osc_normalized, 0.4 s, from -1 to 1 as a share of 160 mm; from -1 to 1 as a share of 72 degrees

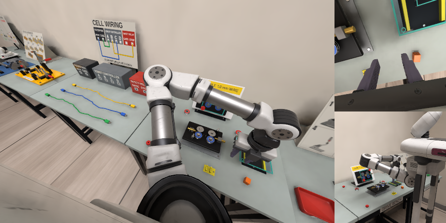R 507 -209 92, 1 1 -100, -19 -98 -1, 44. Base. Camera 247 24 552, 66 20 -72, 29 -96 0

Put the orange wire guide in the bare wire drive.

[-0.272, -0.266, -0.240, -0.006, 0.004, -0.076, 0.24, 0.000, 0.000, 0.000]
